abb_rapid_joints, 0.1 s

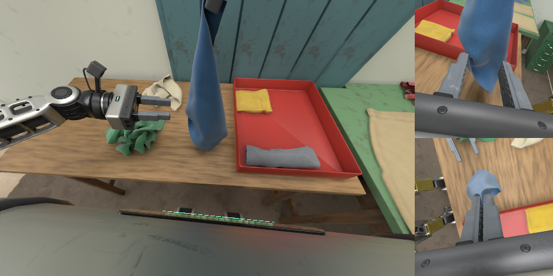R joints 142 21 -110 95 143 -69 -28, 379 19 1208, 8 37 -92, 100 2 9, 2. L joints 13 75 -32 123 147 -38 -86, 357 138 999, 20 -96 -21, -98 -20 0, 40. Torso joints 410. Base. Head 5 58. Camera 109 6 1269, 53 5 -85, 9 -100 0
T_ROB_R: MoveAbsJ [142.4,21.3,-109.5,94.8,143.3,-68.6,-28.1], vmax, fine, tool0;
T_ROB_R: g_MoveTo 2.0;
T_ROB_L: MoveAbsJ [13.5,75.3,-32.1,123.1,147.4,-38.0,-85.6], vmax, fine, tool0;
T_ROB_L: g_MoveTo 39.6;
Set_torso [410.3];
Set_base [0.0,0.0,0.0];
Set_head [5.1,57.9];

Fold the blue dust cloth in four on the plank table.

T_ROB_R: MoveAbsJ [142.3,21.4,-109.6,94.8,143.2,-68.6,-28.1], vmax, fine, tool0;
T_ROB_R: g_MoveTo 3.3;
T_ROB_L: MoveAbsJ [13.2,76.0,-32.2,122.7,148.9,-38.3,-87.2], vmax, fine, tool0;
Set_base [-0.1,0.0,0.0];
